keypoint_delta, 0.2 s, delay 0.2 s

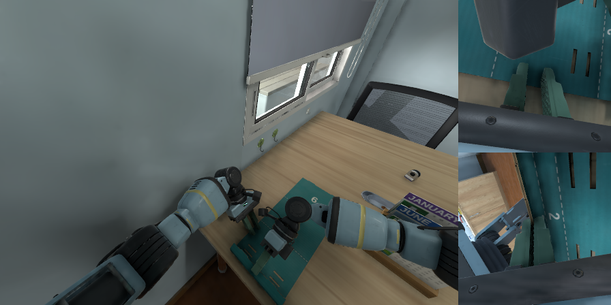R 80 574 150, -58 62 -53, 45 79 42, 2. L 89 599 277, 45 76 -47, -73 0 -68, 18. Head -3 41. Camera 617, 0 66 75, 100 0 0

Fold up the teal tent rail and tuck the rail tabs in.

R493491494491495491540552537 L500514497503502506496502500 E501500
